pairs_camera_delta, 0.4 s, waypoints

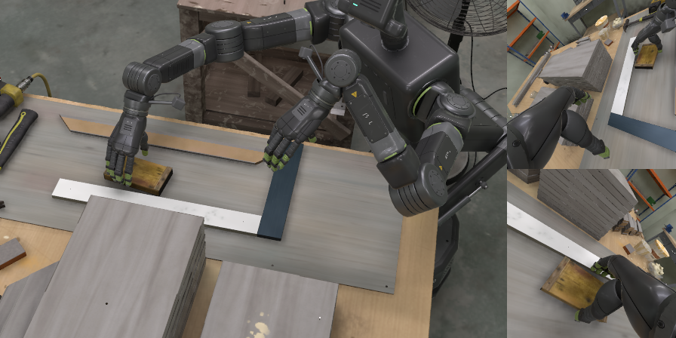R -289 -7 1931, -2 65 76, -35 70 -62, 88, tips 15 -5 124, 21 98 125, 4 99 125, -12 99 122, -27 98 105. L 80 -45 1704, -2 66 75, 84 -40 37, 96, tips 15 12 123, 21 -106 124, 4 -106 125, -13 -107 122, -28 -104 102. Camera 2299, 2 -66 -75

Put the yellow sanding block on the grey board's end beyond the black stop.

R: position x=+0 y=+10 z=+11 grip=-1 thumb thumb_x=+0 thumb_y=+0 thumb_z=+0 index index_x=+0 index_y=-1 index_z=+0 middle middle_x=+0 middle_y=+0 middle_z=+0 ring ring_x=+0 ring_y=+0 ring_z=+0 little little_x=+0 little_y=-2 little_z=+1 | L: position x=+0 y=+0 z=+0 rotation rx=-0.1 ry=+0.0 rz=+0.0
